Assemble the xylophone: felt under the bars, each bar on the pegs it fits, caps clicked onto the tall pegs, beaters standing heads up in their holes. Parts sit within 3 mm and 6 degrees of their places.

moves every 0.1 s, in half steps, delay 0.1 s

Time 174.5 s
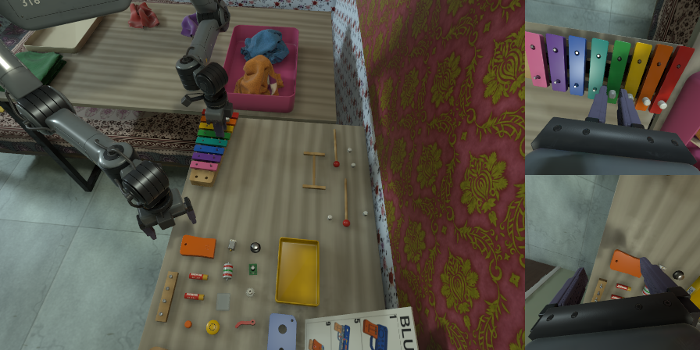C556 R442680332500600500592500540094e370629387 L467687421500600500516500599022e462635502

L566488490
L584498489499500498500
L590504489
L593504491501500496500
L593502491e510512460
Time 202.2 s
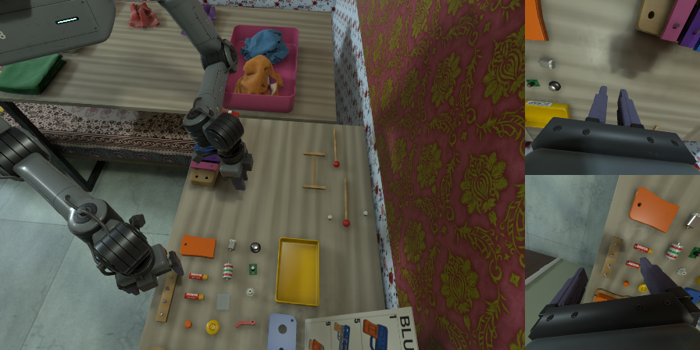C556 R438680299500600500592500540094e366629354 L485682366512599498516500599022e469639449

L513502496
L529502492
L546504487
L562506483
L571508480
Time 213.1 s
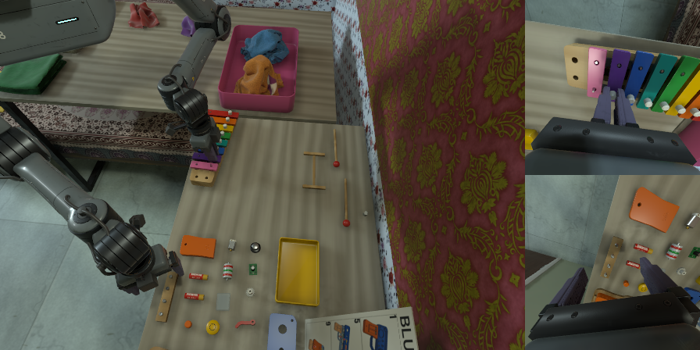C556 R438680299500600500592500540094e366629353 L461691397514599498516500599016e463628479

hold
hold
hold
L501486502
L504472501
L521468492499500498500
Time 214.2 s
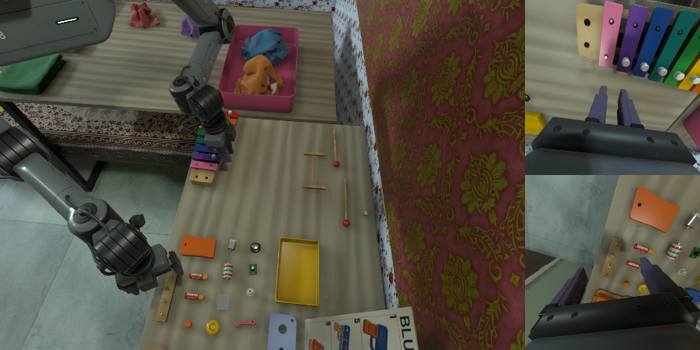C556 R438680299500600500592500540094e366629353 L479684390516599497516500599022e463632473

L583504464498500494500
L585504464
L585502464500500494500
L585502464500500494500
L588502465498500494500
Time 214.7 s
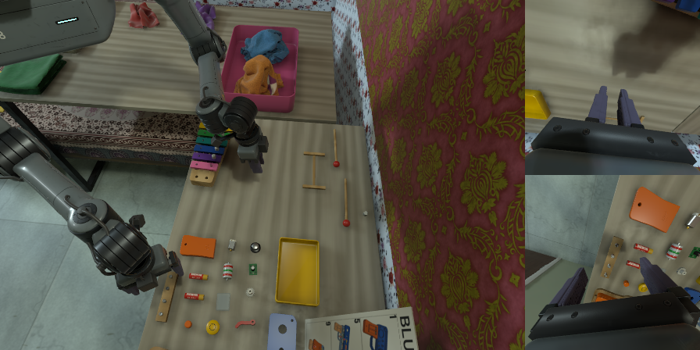C556 R438680299500600500592500540094e366629353 L502685380520598497516500599022e458640457

L586502466
L586504466499500496500
L586502466500500494500
L586502466500500494500
L586502466498500494500
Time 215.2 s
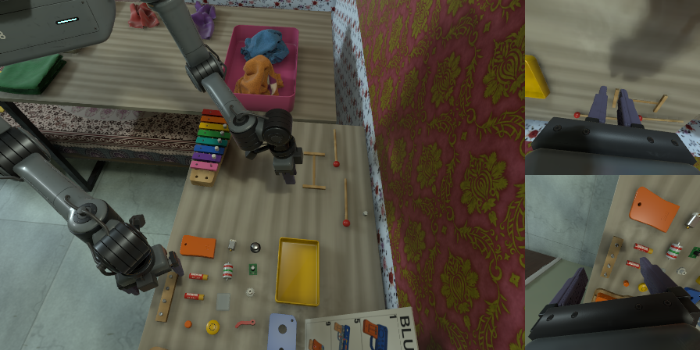C556 R438680299500600500592500540094e366629353 L526686371524597496516500599022e459643436

L583504464498500494500
L583504464498500494500
L585502464498500494500
L586500466498500494500
L586500466498500494500
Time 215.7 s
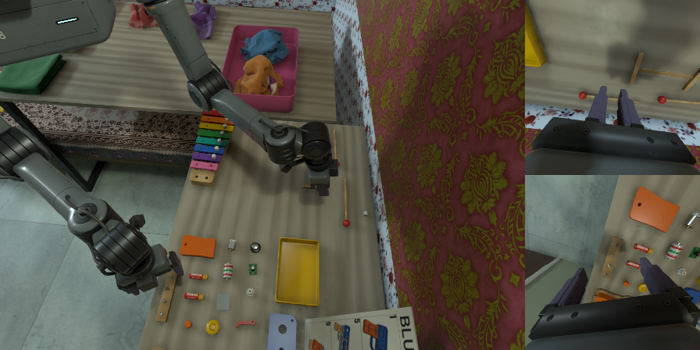C556 R438680298500600500592500540094e366629354 L550688362527596495516501599022e465639414

L584502466500500494500
L582510467500500494500
L579520470498500494500
L566532475
L551538482
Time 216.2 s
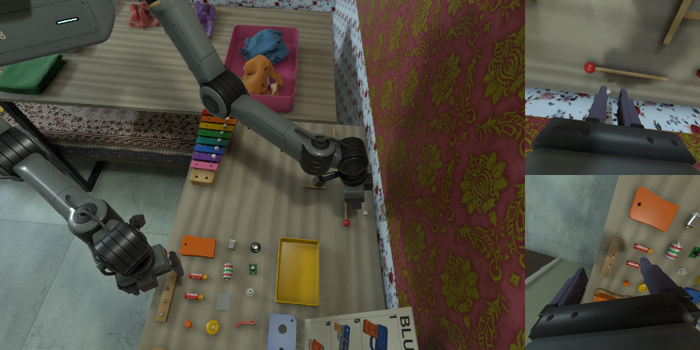C556 R438680298500600500592500540094e366629354 L571693353530595494517501599022e478628398

L534532488
L523520494
L512510499
hold
hold
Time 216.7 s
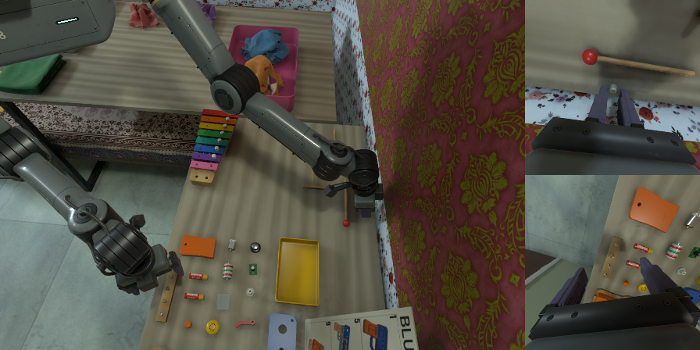C556 R438680299500600500592500540094e366629353 L576698351531595494517501599022e484622395

hold
hold
L502502499
L502506501
L502508501
L502510501
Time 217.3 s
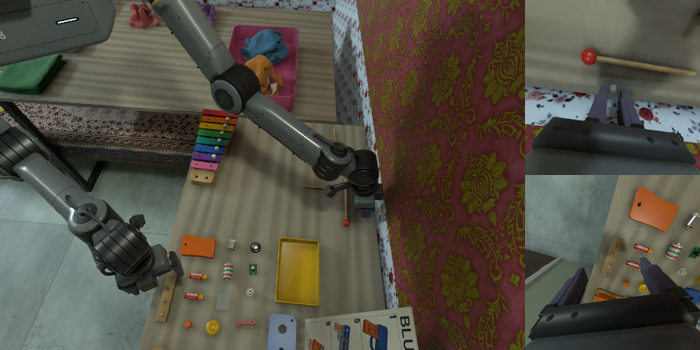C556 R438680298500600500592500540094e366629353 L576699351531595494517501599022e485621395

L504510499
L504510499
L504508499
L502508499
L502506499
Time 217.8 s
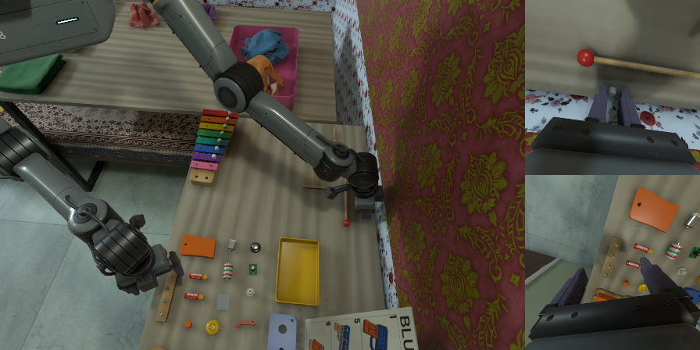C556 R438680299500600500592500540094e366629353 L577701351531595494517501599022e487619394

hold
hold
hold
L500502500
hold
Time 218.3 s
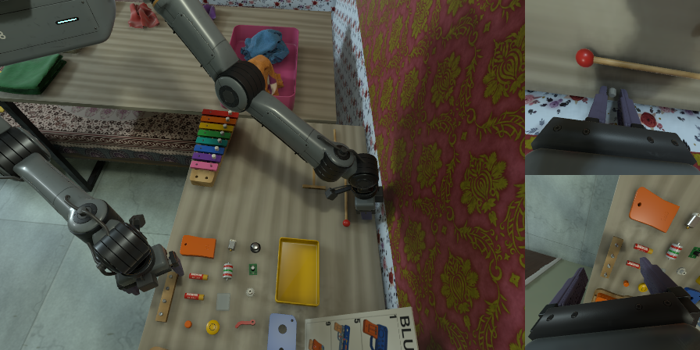C556 R438680299500600500592500540094e366629353 L577702351531595494517501599022e487619394

hold
L500500500500500500478
hold
hold
hold
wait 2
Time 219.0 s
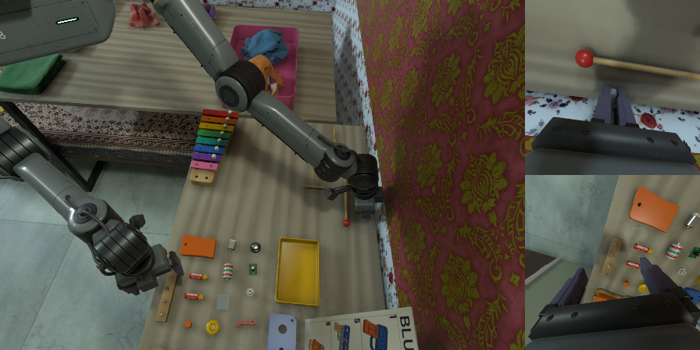C556 R438680299500600500592500540094e366629353 L577702351531595494517501599012e487619394

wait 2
L498486501
L494472502
L487460504
L475454507
L452468515
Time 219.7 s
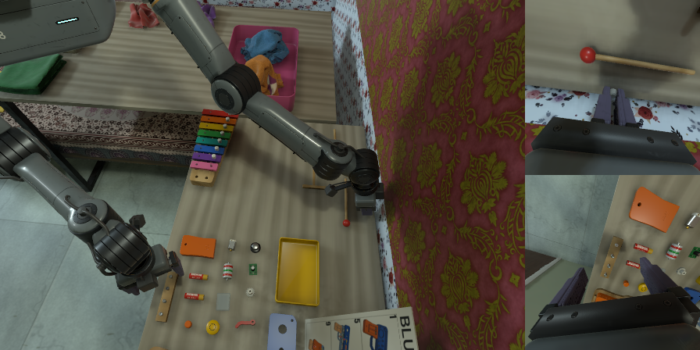C556 R438680298500600500592500540094e366629353 L575695352531595494517501599012e481625397

L430486524
L419494529
L419494529
L422494526e449536548
L420496526e454530550
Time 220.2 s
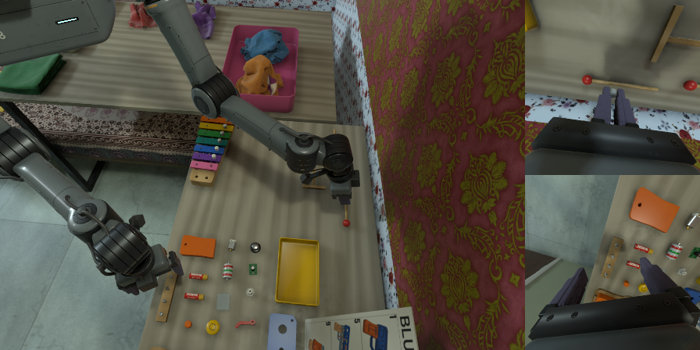C556 R438680299500600500592500540094e366629353 L556690358531595494517501599012e464638409

L418496527
L418496527
L420494526
L423494528
L423494528
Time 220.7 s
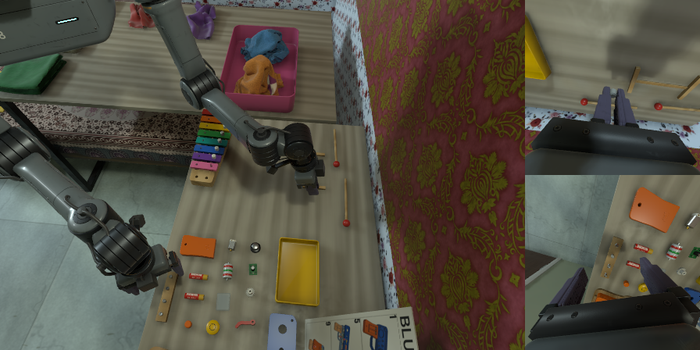C556 R438680299500600500592500540094e366629353 L533688365531595494517501599012e456644428

L420494526
L420494526
L421494528
L421494528e541476580
L420496526e549470571
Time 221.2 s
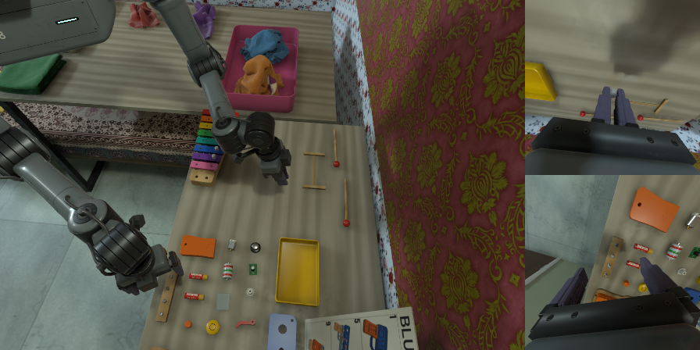C556 R438680299500600500592500540094e366629353 L511686372531595494517501599012e462641450

L420496526e549466563
L422494526e551462556
L420494526e559456542
L420494526
L420496526
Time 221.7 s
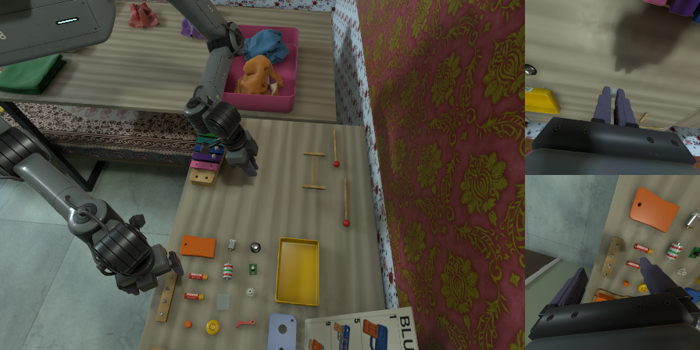C556 R438680299500600500592500540094e366629353 L488684380531595494517501599012e479629463

L422498526
L422500526
L422502526
L434508523
L447514519
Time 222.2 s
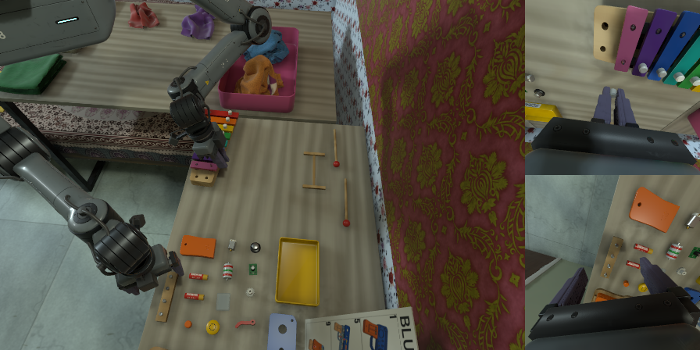C556 R438680299500600500592500540094e366629353 L467684387531595494517501599012e496618459

L464518514
L481518507
L492512502
hold
hold
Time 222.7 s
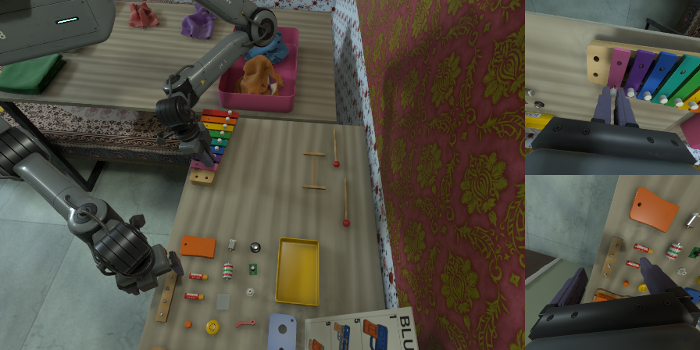C556 R438680299500600500592500540094e366629353 L460688389531595494516501599012e496618457

hold
L502502499
L502506499
hold
L500502500
hold
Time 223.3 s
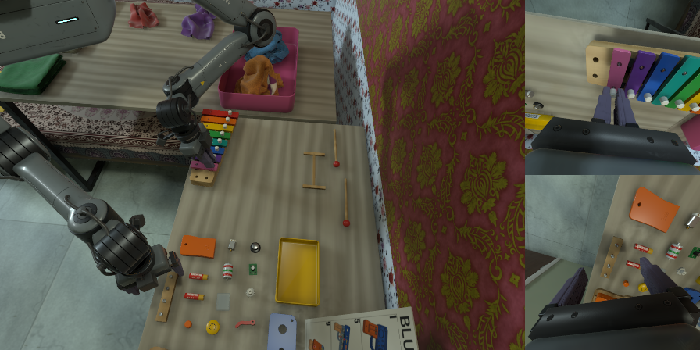C556 R438680299500600500592500540094e366629353 L460689389531595494517501599012e496619457

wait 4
L500502500
hold
L500504500
hold
L500504500
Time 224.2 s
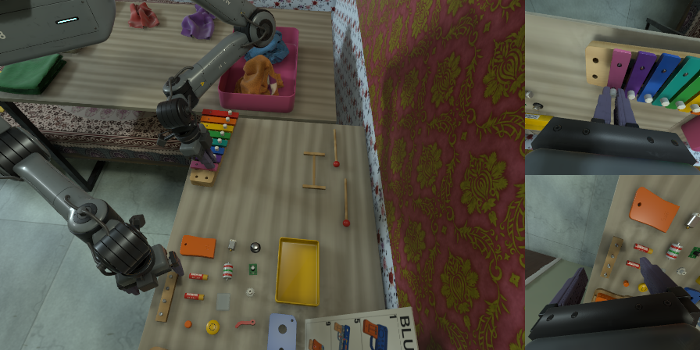C556 R438680299500600500592500540094e366629353 L460690389531595494516501599012e495619457

hold
L500504500
hold
L500504500
hold
L500506500
hold
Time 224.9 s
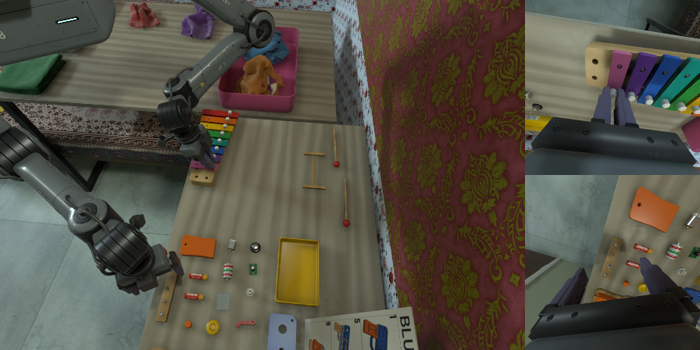C556 R438680299500600500592500540094e366629353 L460690389531595494516501599012e495620457

L500508500
L500508500
L500510500
hold
L500500500
hold
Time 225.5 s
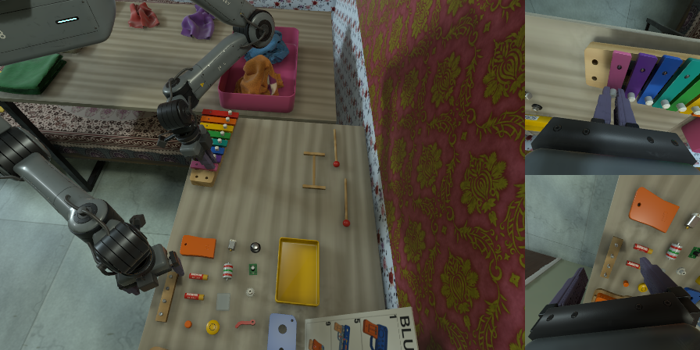C556 R438680299500600500592500540094e366629353 L460691389531595494516501599012e495620457

hold
hold
hold
hold
hold
hold
L500498500
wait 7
L500500500500500500514
L502500499500500500510
hold
hold
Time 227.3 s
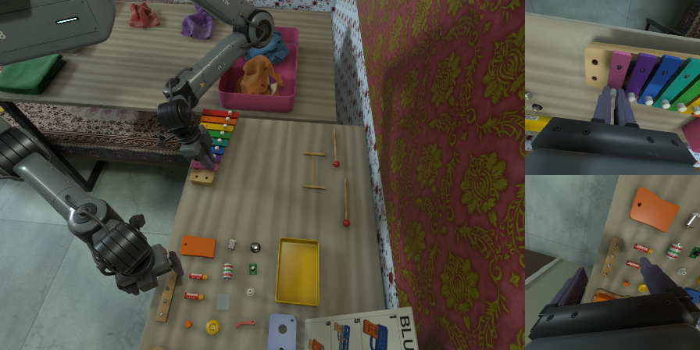C556 R438680299500600500592500540094e366629353 L460691389531595494517501599012e495620458

hold
L501500502
hold
hold
hold
L500488500
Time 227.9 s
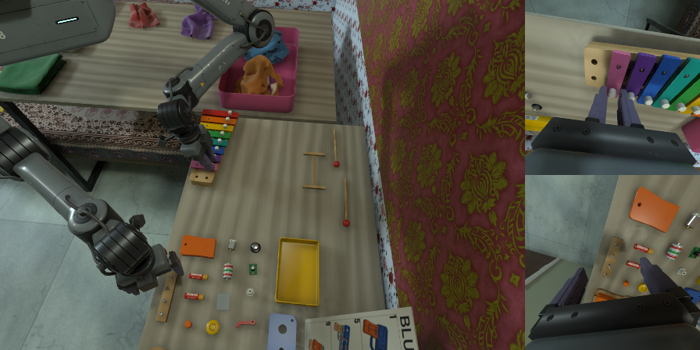C556 R438680299500600500592500540094e366629353 L461691389531595494517501599022e495619458

L500474500
L506460500
L513452501501502502500
L532462503503510503500
L552478506503514503500
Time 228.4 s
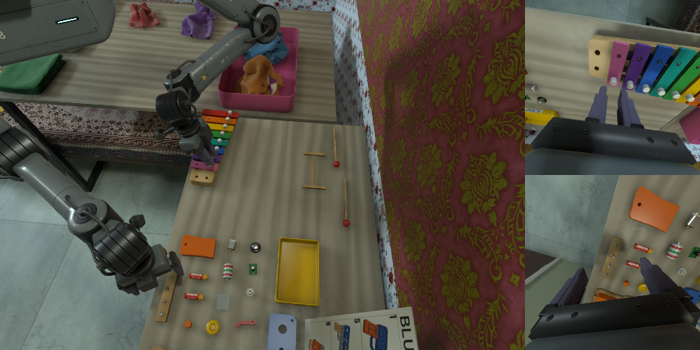C556 R438680298500600500592500540094e366629353 L463681389530595494518501598022e498615460

L564490507501518504500e447518565
L571498507501520504500e405542574
L574502511503518503500e366558569
L578502513502518501500e342564544
L583502514502520501500e336564508
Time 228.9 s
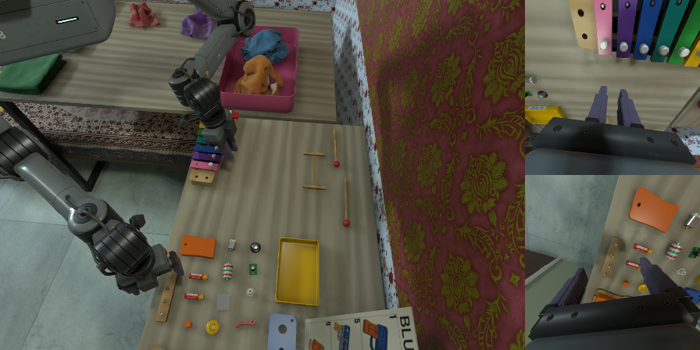C556 R438680299500600500592499540094e366629353 L481679391524597491535500594022e467628476

L583502516504520501500e359556473
L582502519505520503500
L581502517505520503500
L581502515503520503500
L581502515503520503500
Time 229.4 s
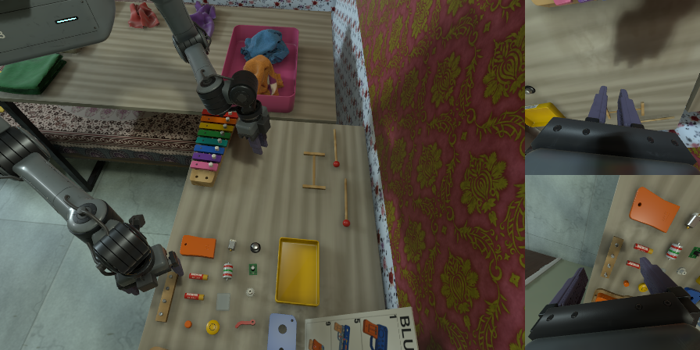C556 R438680299500600500592500540094e366629354 L503679396518598490553499585022e443640462

L578502513503520503500
L578500513504520505504
L577500514504520505500
L577500514505520503500e548504455
L566504513507522504500e550498470
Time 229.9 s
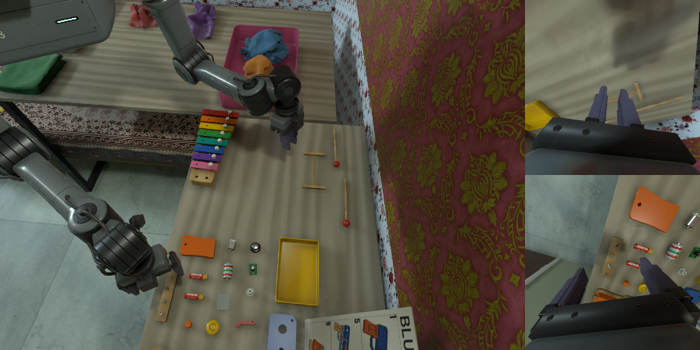C556 R438680299500600500592500540094e366629354 L525679400511599489568500573022e451644446

L553508510512524505504e545494477
L542514509514526504497e539492485
L535518507514526504500
L533516505516526504500
L533516505516528504500
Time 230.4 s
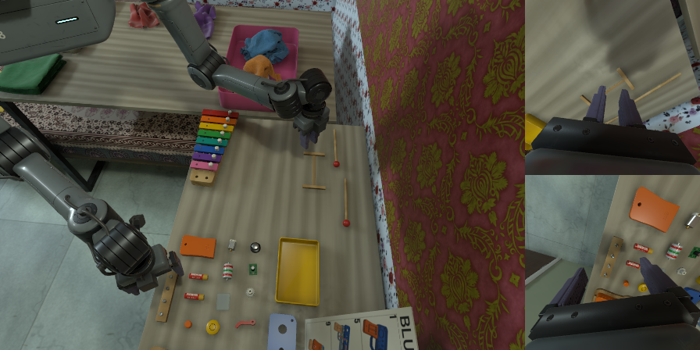C556 R438680299500600500592500540094e366629354 L538683402504600499584497554026e463642441

L533516507516528504500
L535516507516528504500
L535516507516528504500
L535514505514526504500
L533516507514526504500
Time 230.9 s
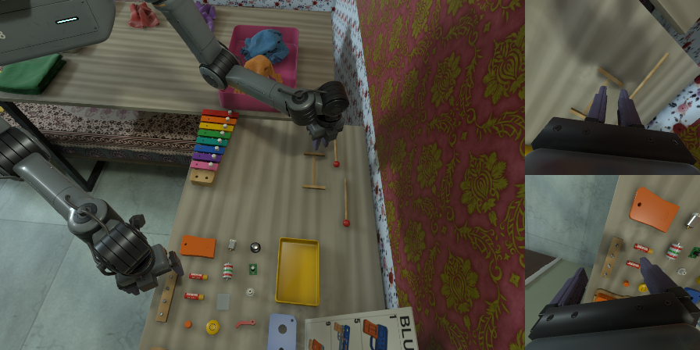C556 R438680299500600500592500540094e366629353 L548687404501599514596495529023e472639438

L533516507516528504500
L535516507516528506500
L535516505516528506504
L533514505514526504500
L526512505511522503500
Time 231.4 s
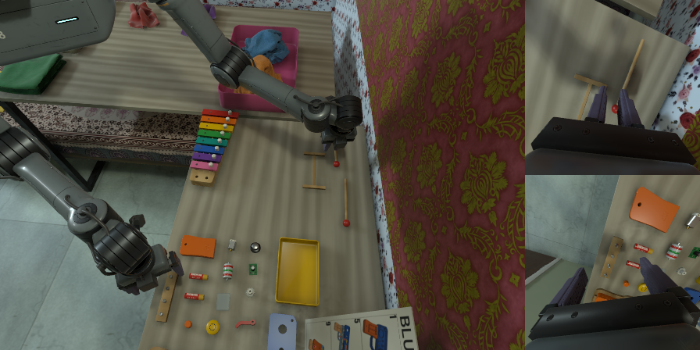C556 R438680298500600500592500540094e366629353 L557692406501596528600498502023e481635434

L520508505509516502500
L513506503506510500497
L509504502502506499500
L504502501500502500500
L500500500
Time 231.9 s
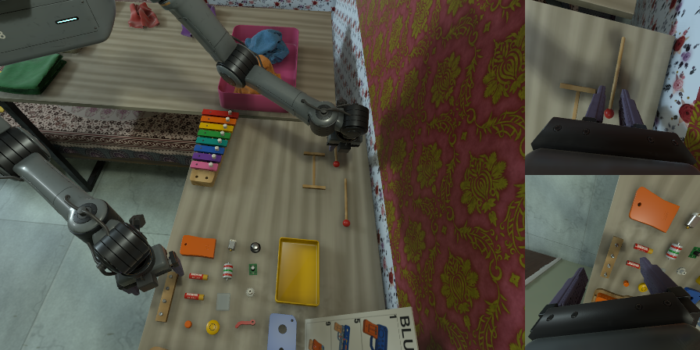C556 R438680298500600500592500540094e366629353 L562694407503594534600500490027e483633432

hold
hold
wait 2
L500504500
L501508502
L502510501
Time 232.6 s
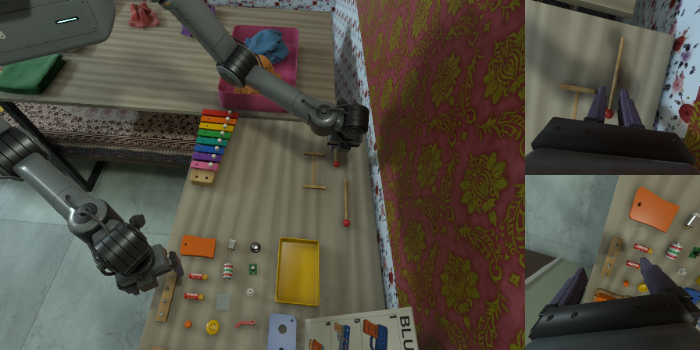C556 R438680299500600500592500540094e366629353 L562694407503594534600500491024e483633432

L502510501500502500500
L502510501
L501510502
L501510502
L501512502
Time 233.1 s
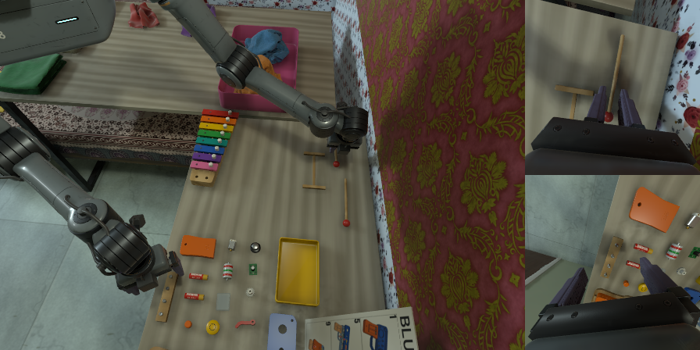C556 R438680299500600500592500540094e366629353 L562697407503594534599500490024e483633431

L501512502500502500500
L500510500
L500510500
L500512500
L500510500
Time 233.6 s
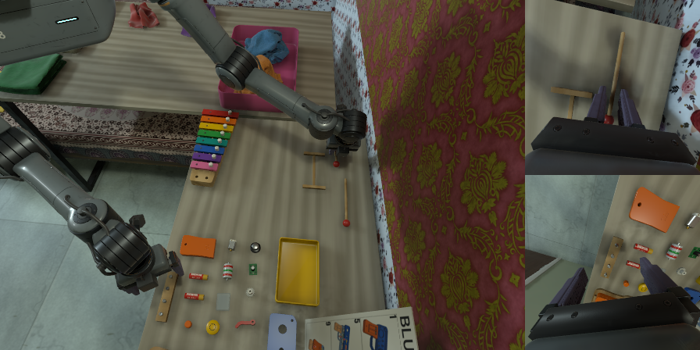C556 R438680299500600500592500540094e366629353 L562700408504594534599500489024e483633430

L500508500
hold
hold
L500500500500500500476
hold
hold
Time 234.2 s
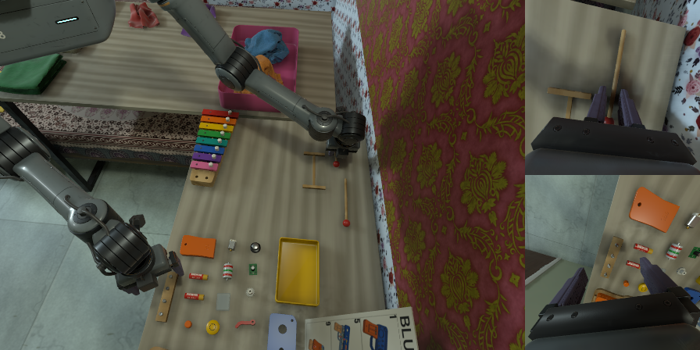C556 R438680299500600500592500540094e366629353 L562702408503594534599500489024e482633430

hold
hold
hold
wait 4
Le499500511
hold
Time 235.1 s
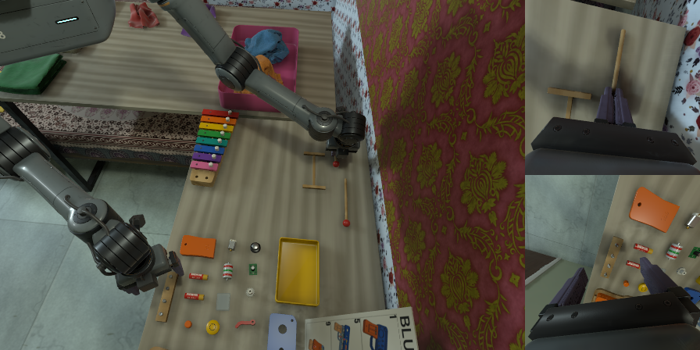C556 R438680298500600500592500540094e366629353 L562702407503594534599500489006e482633431

Le499502513
hold
hold
Le508496506
hold
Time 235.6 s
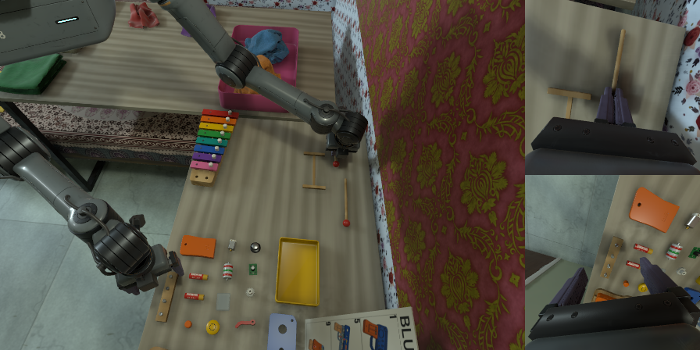C556 R438680299500600500592500540094e366629353 L562702407503594534599500489006e483633433

L501500502e511492503
Le516490500
hold
L500496500e512492499
L498484501
